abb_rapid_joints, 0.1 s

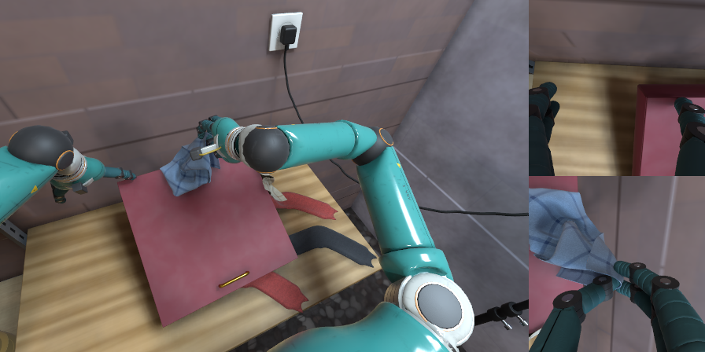R joints 125 55 -53 118 52 -98 73, 590 -43 1055, 85 13 -51, 51 8 86, 0, tips 0 -2 145, 12 5 148, -12 4 147. L joints -26 147 71 85 -78 68 -46, 642 216 952, 46 -2 -89, -5 -100 0, 126, tips 0 75 145, 12 -74 147, -12 -74 147. Torso joints 301. Base. Camera 148 87 1447, 55 -37 -75, -47 -88 8
T_ROB_R: MoveAbsJ [125.1,54.9,-52.5,117.9,52.1,-97.6,73.1], vmax, fine, tool0;
T_ROB_R: g_MoveTo 0.0;
T_ROB_R: Set_thumb [0.0,-2.0,145.2];
T_ROB_R: Set_index [11.5,4.6,148.1];
T_ROB_R: Set_middle [-11.5,4.2,146.5];
T_ROB_L: MoveAbsJ [-26.1,146.7,71.1,85.2,-78.3,67.6,-46.4], vmax, fine, tool0;
T_ROB_L: g_MoveTo 126.1;
T_ROB_L: Set_thumb [0.0,75.1,145.5];
T_ROB_L: Set_index [11.5,-74.1,146.5];
T_ROB_L: Set_middle [-11.5,-74.1,146.5];
Set_torso [301.1];
Set_base [0.0,0.0,0.0];

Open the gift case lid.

T_ROB_R: MoveAbsJ [128.6,54.2,-51.1,116.4,54.0,-99.4,72.3], vmax, fine, tool0;
T_ROB_R: Set_thumb [0.0,30.0,121.4];
T_ROB_R: Set_index [11.5,-25.6,129.7];
T_ROB_R: Set_middle [-11.5,-22.0,130.7];
T_ROB_L: MoveAbsJ [-26.2,146.7,71.0,85.3,-78.4,67.3,-46.3], vmax, fine, tool0;
Set_torso [302.9];
